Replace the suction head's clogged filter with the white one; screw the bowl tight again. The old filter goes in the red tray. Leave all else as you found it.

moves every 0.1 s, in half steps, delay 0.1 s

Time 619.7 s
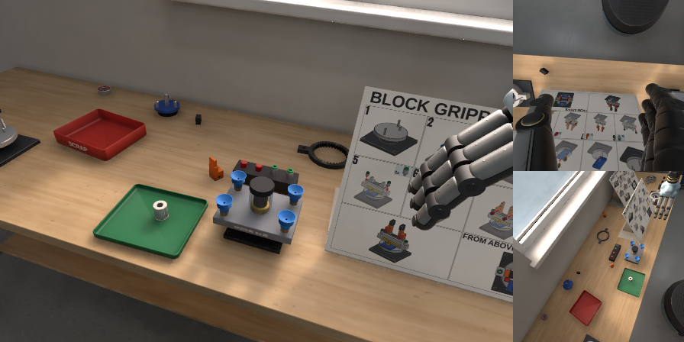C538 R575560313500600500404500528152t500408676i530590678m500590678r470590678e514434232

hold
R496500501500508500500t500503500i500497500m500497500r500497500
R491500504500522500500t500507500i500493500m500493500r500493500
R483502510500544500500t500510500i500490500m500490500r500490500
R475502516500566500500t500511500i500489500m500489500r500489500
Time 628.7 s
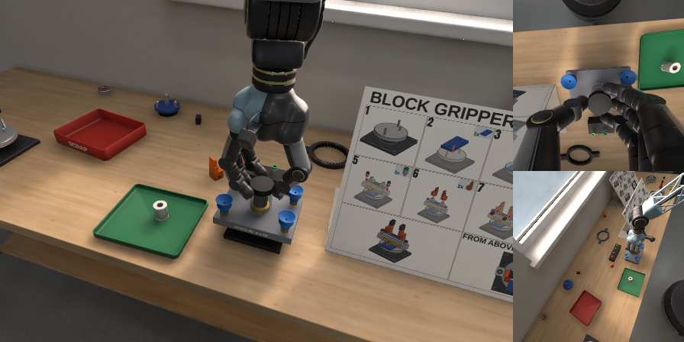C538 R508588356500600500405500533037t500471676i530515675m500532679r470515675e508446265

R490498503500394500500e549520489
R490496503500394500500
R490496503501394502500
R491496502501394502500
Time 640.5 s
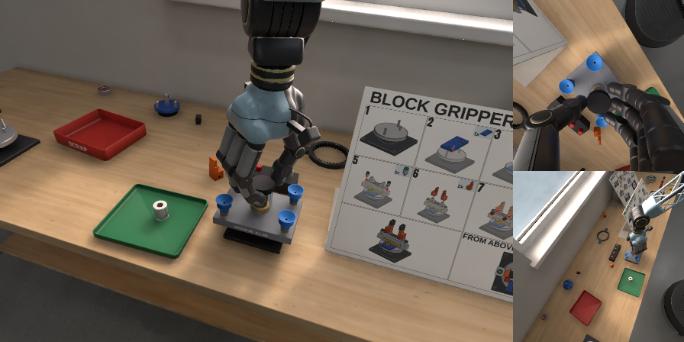C538 R508587357500600500419500442038t500469676i530523677m500530679r470521677e521452262

R494498499501404502500
R494498499501416502500
R494498499500436500500
R496498501500458500500
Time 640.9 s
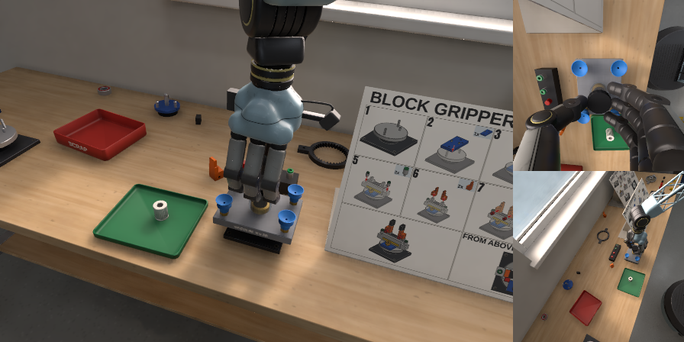C538 R508587357500600500471500404038t500469676i530523677m500531679r470521677e531457260

R496498501500478500500
hold
hold
hold
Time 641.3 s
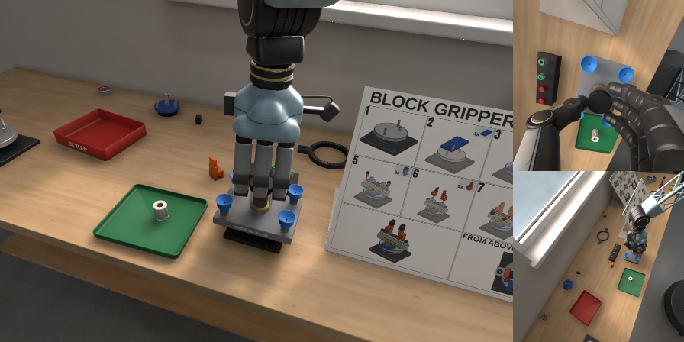C538 R507587357500600500492500400038t500470676i530523677m500532679r470521677e533459260

Rt500505499m500494499
Rt500499500m500499500
Ri500501500m500501500r500501500
R496498498500504500500t500499500
R497500500500508500500t500499500i500502500m500501500r500502500
R497500500500512500500i500502500r500502500
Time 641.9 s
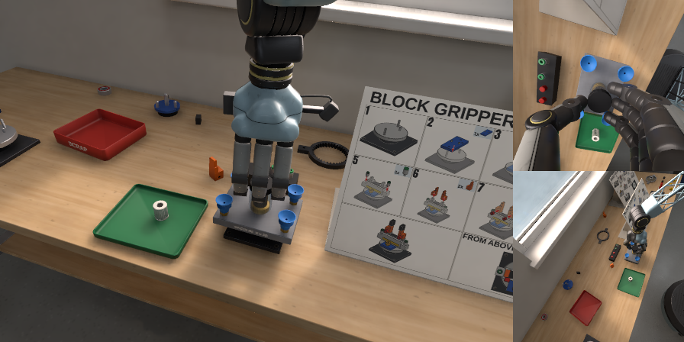C538 R507587357500600500490500400042t500468677i530523677m500533679r470522677e533459260

R500500500500526500500t500495499i500506500m500504499r500506500
R499500498500544500500t500491499i500511500m500507499r500512500
R500500500500570500500t500490499i500512501m500507499r500514501
R500500500501590502500t500494500i500510501m500504500
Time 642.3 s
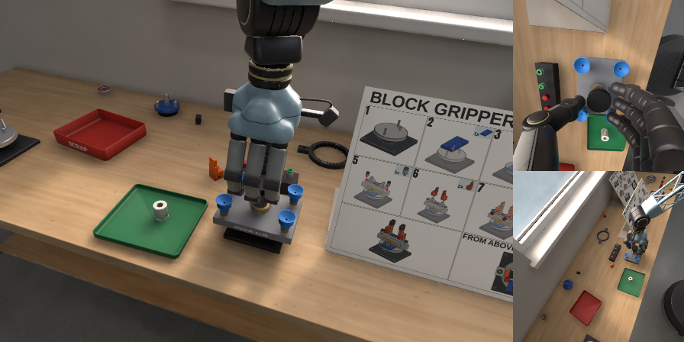C538 R507587357500600500468500405051t500463676i530531677m500538678r470530677e531457260

R500500500500602500500m500501500
R500498500500604500500m500498500r500503500
R500498500498604501500
R502500499500604500500e459480508
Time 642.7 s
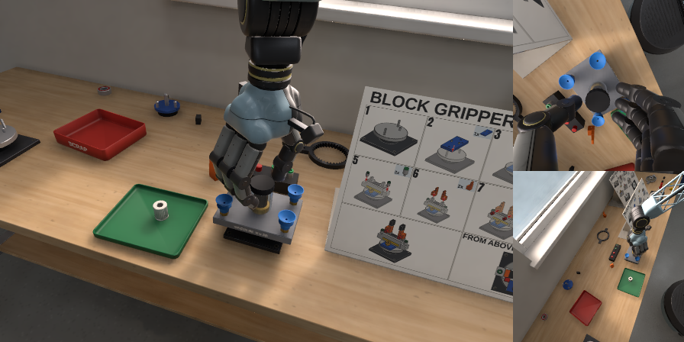C538 R507587357500600500415500448058t500459676i530538678m500540678r470538678e521452262

R502500499500604500500
R500500500500604500500
R500498500500604500500
R500500500500604500500
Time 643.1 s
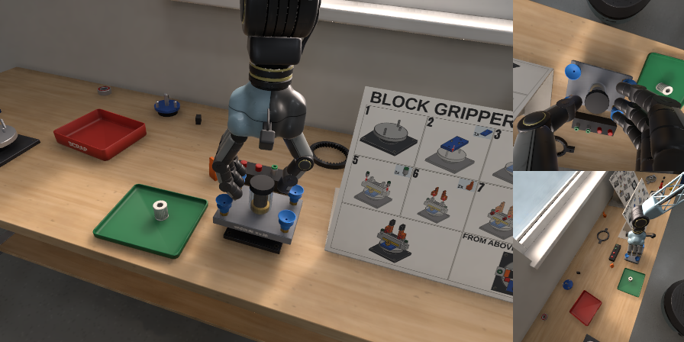C538 R507587357500600500402500518057t500459676i530538678m500539678r470539678e512448264

R500500500500604500500
R500500500500604500500
R500500500501604502500
R500500500501604502500
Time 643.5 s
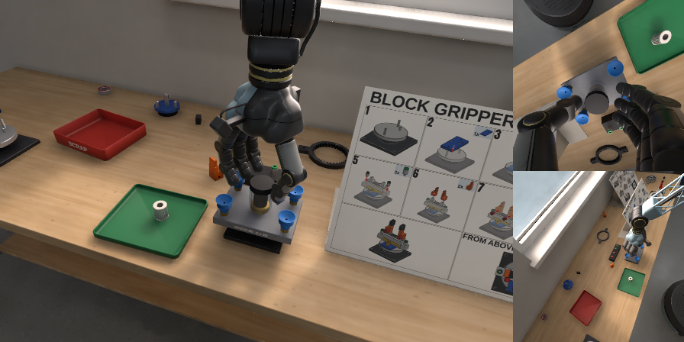C538 R507587357500600500438500579057t500459676i530538678m500539678r470539678e503445266

R502498499498604501500
R499498498498604501500
R500500500500604500500
R500500500500604500500
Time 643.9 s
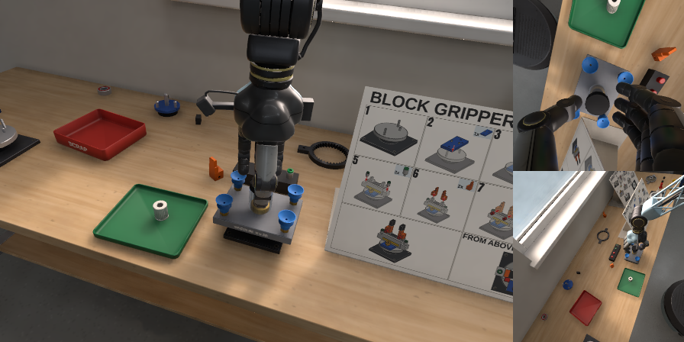C538 R507587357500600500506500600057t500459676i530538678m500539678r470539678e494443268

R500500500500604500500
R500500500500602500500
R502500499500602500500e467498509
R500500500500604500500
